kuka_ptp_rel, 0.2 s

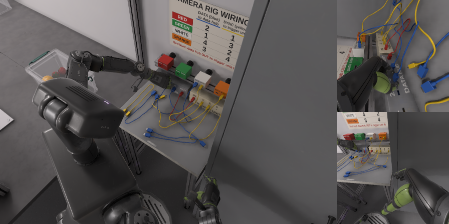R joints 54 81 -91 137 -144 21 -100, 312 -144 136, -14 61 -78, 98 22 0, 96, tips 15 -12 123, 21 106 124, 4 106 125, -13 107 122, -28 104 102. L joints 59 72 -89 80 140 -16 -116, 535 440 55, 56 24 -79, -42 91 -2, 13, tips 15 -27 124, 15 -67 126, 7 -43 69, -10 -41 61, -22 -40 56. Torso joints 473. Base. Camera 61 -356 1085, 30 50 -81, 85 -53 -1

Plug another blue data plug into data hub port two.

L: PTP_REL {A1 1.36, A2 1.74, A3 -1.66, A4 3.06, A5 -1.88, A6 1.20, A7 2.40}
L: GRIP(13.2)
L: SET_middle({middle_x 0.0, middle_y -0.4, middle_z 2.0})
L: SET_ring({ring_x 0.0, ring_y -0.2, ring_z 2.1})
L: SET_little({little_x -0.7, little_y -0.1, little_z 1.2})
